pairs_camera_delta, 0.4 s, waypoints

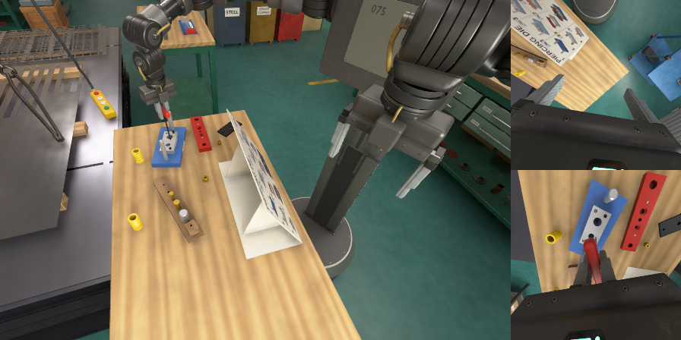R -339 -207 939, -6 65 76, 75 -47 47, 15. L 181 -3 409, -6 65 76, 74 54 -40, 110. Base. Camera 1635, 6 -65 -76

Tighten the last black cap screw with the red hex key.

R: position x=+1 y=-5 z=+4 rotation rx=+1.0 ry=-12.6 rz=-13.8 grip=-15 | L: position x=+0 y=+0 z=+0 | base forward=+0 left=+0 turn_left=+0.0
